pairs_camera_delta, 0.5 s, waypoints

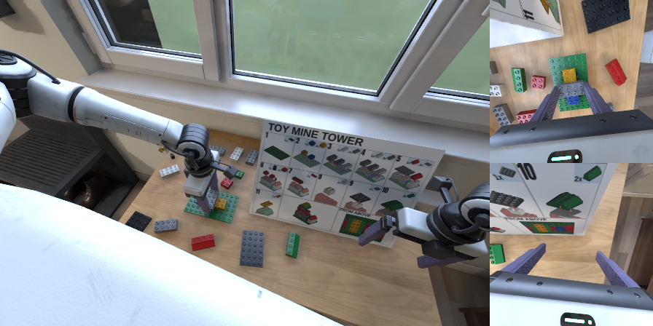R 375 224 495, 0 61 79, 93 30 -23, 128. L -108 114 617, 0 61 79, -25 76 -59, 62. Base. Head 22 52. Camera 595, 0 -61 -79

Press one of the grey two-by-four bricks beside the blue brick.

L: position x=-1 y=+5 z=+7 rotation rx=+0.0 ry=-0.1 rz=+0.1 grip=-11 | base forward=+0 left=+0 turn_left=+0.0
